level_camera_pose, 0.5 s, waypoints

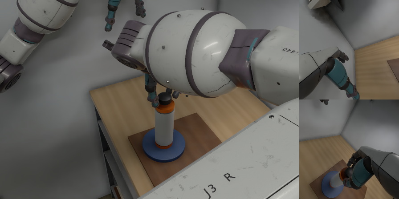R 31 542 637, 1 100 -1, 70 0 71, 47, tips 21 24 153, 30 90 154, 5 91 154. L -87 426 895, 0 100 0, -71 0 -70, 119, tips 21 13 152, 30 -130 154, 6 -130 154. Camera 767, -1 66 75, 100 2 0
R508635409501600499570500571047t500500500i500500500m500500500 L478606474500600500429500430119t500500500i500500500m500500500

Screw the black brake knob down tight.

R507635409500600500495500600047t500501500m500501500
